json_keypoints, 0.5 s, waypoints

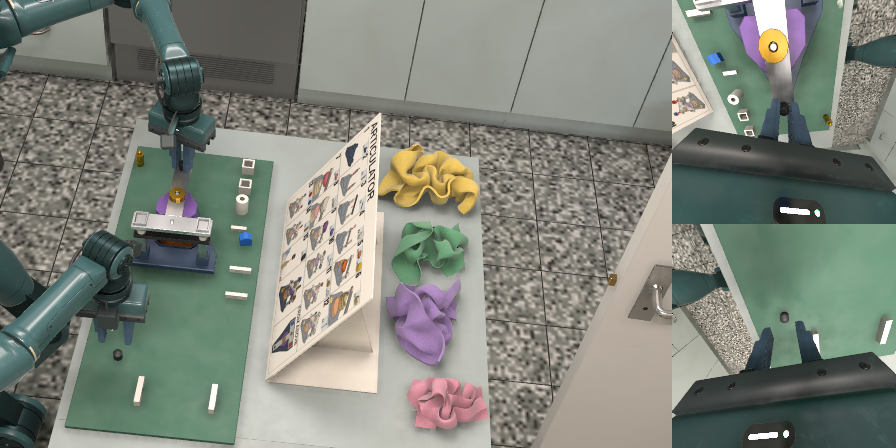R 391 -219 73, 0 0 -100, 100 1 0, 32. L 449 127 140, 0 0 -100, -94 34 0, 13. Base. Camera 672 -1226 1543, 4 66 -75, 99 6 10
{"right": {"points": [390.9, -219.0, 192.7, 365.1, -219.7, 72.6, 417.3, -219.1, 72.8]}, "left": {"points": [448.9, 127.3, 259.7, 433.3, 132.7, 139.8, 463.9, 121.6, 139.7]}, "base": [0.0, 0.0, 0.000]}

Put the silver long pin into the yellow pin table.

{"right": {"points": [390.8, -218.8, 192.4, 365.1, -219.5, 72.4, 417.2, -219.0, 72.5]}, "left": {"points": [448.0, 126.8, 257.2, 438.3, 130.1, 137.2, 457.3, 123.2, 137.2]}, "base": [-0.1, -0.2, 0.000]}
